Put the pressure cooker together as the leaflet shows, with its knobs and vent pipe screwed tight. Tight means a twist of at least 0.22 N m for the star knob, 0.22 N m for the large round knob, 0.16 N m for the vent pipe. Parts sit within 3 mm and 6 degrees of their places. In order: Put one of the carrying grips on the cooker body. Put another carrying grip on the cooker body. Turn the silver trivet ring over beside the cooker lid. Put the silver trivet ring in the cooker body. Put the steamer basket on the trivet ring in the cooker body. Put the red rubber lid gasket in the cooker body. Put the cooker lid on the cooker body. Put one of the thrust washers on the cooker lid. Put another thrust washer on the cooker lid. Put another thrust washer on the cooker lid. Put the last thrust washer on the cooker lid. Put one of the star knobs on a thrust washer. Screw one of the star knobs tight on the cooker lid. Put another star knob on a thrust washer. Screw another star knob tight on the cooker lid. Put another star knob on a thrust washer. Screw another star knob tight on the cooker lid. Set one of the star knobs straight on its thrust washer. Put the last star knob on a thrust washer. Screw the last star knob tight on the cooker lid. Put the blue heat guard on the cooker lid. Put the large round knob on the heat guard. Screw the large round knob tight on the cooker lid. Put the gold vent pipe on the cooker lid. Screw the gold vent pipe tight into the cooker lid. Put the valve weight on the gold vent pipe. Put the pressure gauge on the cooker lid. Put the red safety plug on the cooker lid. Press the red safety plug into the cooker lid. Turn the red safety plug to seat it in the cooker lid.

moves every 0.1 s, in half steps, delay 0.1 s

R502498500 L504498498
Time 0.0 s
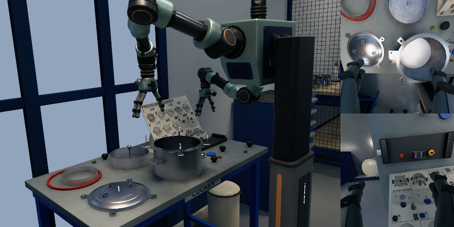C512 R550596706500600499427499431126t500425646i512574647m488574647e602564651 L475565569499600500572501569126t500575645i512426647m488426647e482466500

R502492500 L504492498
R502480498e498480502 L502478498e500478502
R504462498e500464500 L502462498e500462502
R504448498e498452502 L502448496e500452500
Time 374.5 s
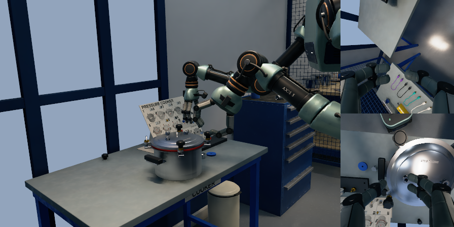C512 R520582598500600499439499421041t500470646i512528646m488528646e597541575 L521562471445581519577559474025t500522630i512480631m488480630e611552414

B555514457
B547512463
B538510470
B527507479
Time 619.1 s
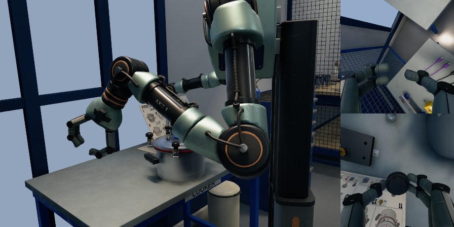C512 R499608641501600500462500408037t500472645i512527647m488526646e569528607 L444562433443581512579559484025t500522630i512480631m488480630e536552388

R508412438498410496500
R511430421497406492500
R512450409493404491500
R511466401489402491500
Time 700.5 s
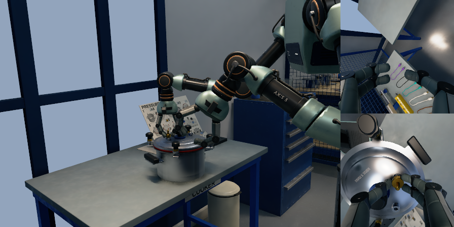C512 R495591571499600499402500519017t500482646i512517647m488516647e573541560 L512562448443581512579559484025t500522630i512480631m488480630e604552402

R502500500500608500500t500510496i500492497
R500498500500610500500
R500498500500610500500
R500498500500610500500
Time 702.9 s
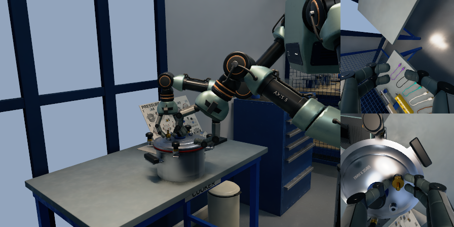C512 R495592572499600499400499503028t500477646i512522647m488522647e573542560 L512562448443581512579559484025t500522630i512480631m488480630e604552402

Rt500505500i500496500m500496500
R502498500500502500500t500506500i500490500m500495500
R502498500500504500500t500506500i500495500m500495500
R502498500500514500500t500506500i500498500m500495500
R504498500500550500500t500501499i500501499m500495500
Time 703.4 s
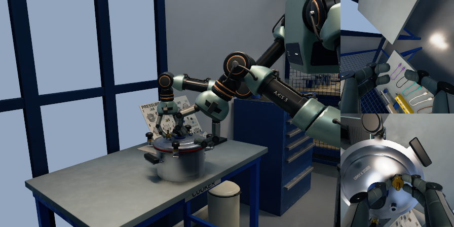C512 R495592571499600499400499506019t500481646i512517647m488517647e573541560 L512562448443581512579559484025t500522630i512480631m488480630e604552402

R502498500500586500500t500503498i500497499m500499499
R502498498500604500500t500507497i500494498m500497498
R502498498500608500500t500510497i500492498m500495498
R500498498500610502500
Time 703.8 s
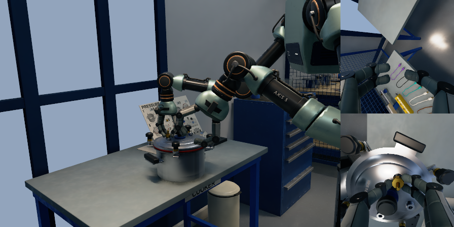C512 R496592571499600500422499562017t500482646i512517646m488516646e573541560 L512562448443581512579559484025t500522630i512480631m488480630e604552402

R500498500500608502500t500510497i500492498
R500496500500610500500t500509497i500493498
R500496502500604500500i500492498m500495498
R500496502500566500500t500510496i500491497m500494498
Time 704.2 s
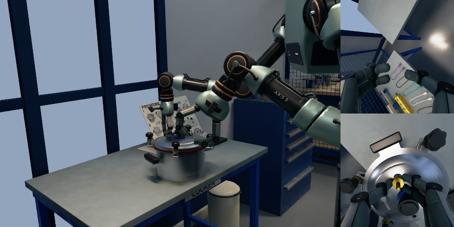C512 R495592570499600501488499599016t500483646i512517647m488516646e573541559 L512562448443581512579559484025t500522630i512480631m488480630e604552402

Rt500511496m500493498
hold
hold
Rt500506498i500496499m500497499
R500496502500488502500t500501500i500500501m500501500
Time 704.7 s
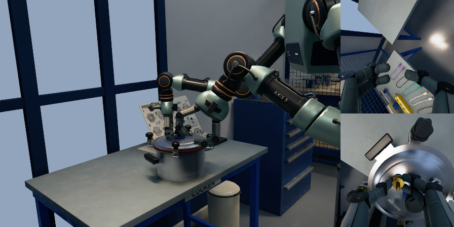C512 R495592570499600501508499600016t500483646i512517647m488515647e573541560 L512562448443581512579559484025t500522630i512480631m488480630e604552402

R502498502500452502500t500498500i500502500m500502500
R502498502500412500500t500497500i500503500m500503500
R504498502500394500500t500497499i500504499m500504499
R504498500500388500500t500495500i500504500m500504500
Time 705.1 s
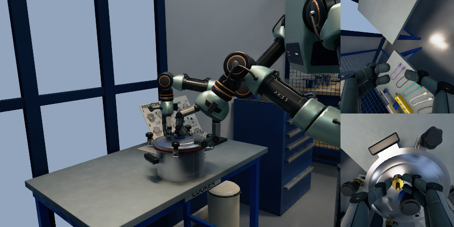C512 R495591570499600500476499597021t500480646i512518647m488518647e573541560 L512562448443581512579559484025t500522630i512480631m488480630e604552402

R506500501500388500500t500497499
R504500502500388500500
R504500502500390500500i500501500m500501500
R502498502500398500500m500501500
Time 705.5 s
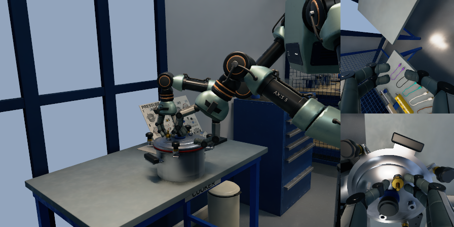C512 R495592571499600499413499550028t500476645i512522647m488521647e573541560 L512562448443581512579559484025t500522630i512480631m488480630e604552402

R502498502500432500500
R502498502500474500500
hold
hold
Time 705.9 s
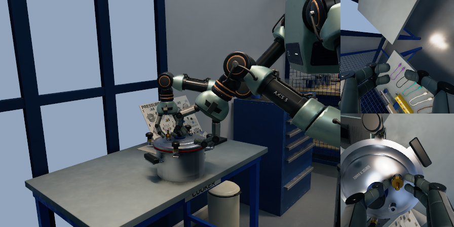C512 R495592572499600499400499503029t500476645i512522647m488522647e573541560 L512562448443581512579559484025t500522630i512480631m488480630e604552402

R504498500t500503500i500495499m500496500
R504498500500502500500t500511500i500494499m500495500
R504498500500506500500i500494500m500495500
R504498500500514500500t500504500i500495500m500495500
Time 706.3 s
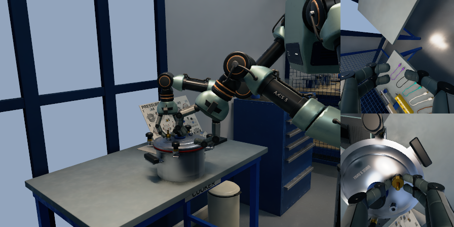C512 R495592572500600499400500504020t500482646i512518646m488519647e573541560 L512562448443581512579559484025t500522630i512480631m488480630e604552402

R502498498500548502500t500498500i500501500m500495500
R500498498500586500500t500503499i500498499m500499499
R502498498500604500500t500508498i500496499m500498499
R502498498500610500500t500512496i500493498m500495498
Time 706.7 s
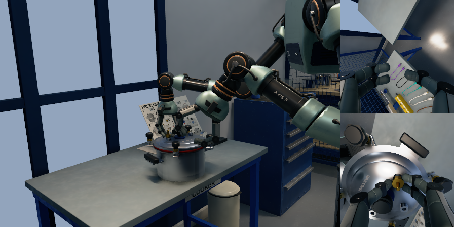C512 R496592571499600499411500545018t500482646i512518647m488516647e573541560 L512562448443581512579559484025t500522630i512480631m488480630e604552403

R502498498500610502500t500513496i500492498m500493498
R500498500500608502500
R500498502500608500500i500492497
R500498502500602500500t500510495
